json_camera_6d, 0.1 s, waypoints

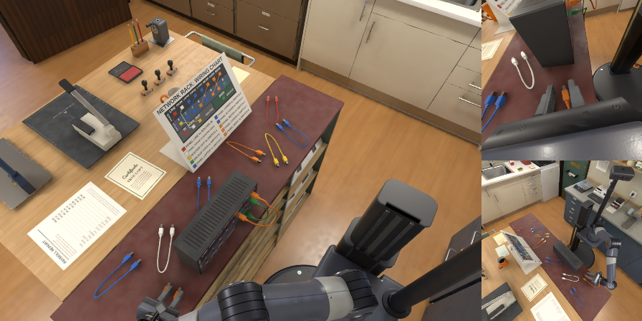R -205 411 1024, 31 -29 91, 93 31 -22, 28. Base. Camera 2005, 0 -58 -82
{"arm": {"position": [-0.205, 0.411, 1.024], "rotation": [0.218, -0.906, -0.363, 0.926, 0.309, -0.216], "gripper": 0.028}, "base": [0.000, 0.000, 0.000]}

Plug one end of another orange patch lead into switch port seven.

{"arm": {"position": [-0.206, 0.416, 1.027], "rotation": [0.218, -0.906, -0.362, 0.926, 0.309, -0.216], "gripper": 0.028}, "base": [0.000, 0.000, 0.001]}
